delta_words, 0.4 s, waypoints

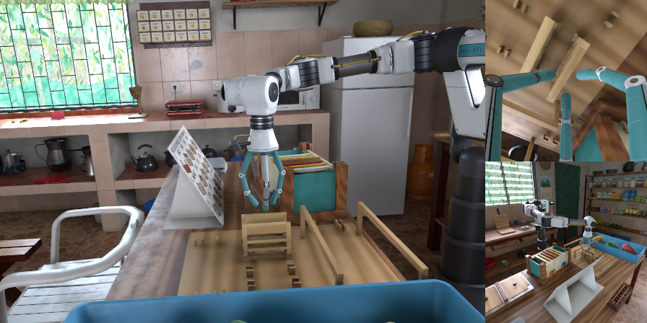R 43 358 891, 1 100 0, -6 0 100, 34, tips 0 -24 200, 20 12 199, -20 12 199. Base. Camera 496, -1 26 97, 100 4 0

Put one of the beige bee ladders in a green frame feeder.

R left 2 down 32 cw 1 open 1t500500500i500500500m500501500 B500500500
